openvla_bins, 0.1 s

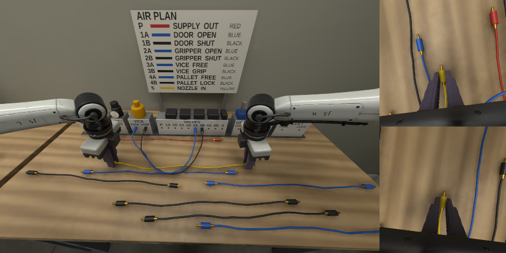R 228 146 495, 17 74 64, -2 66 -75, 14. L -303 140 500, -18 74 65, 6 -65 75, 14. Base. Head 0 41. Camera 453, 0 -75 -66

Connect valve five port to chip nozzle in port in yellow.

128 117 118 128 128 128 0 133 119 116 128 128 128 0 128 128 128 128 128
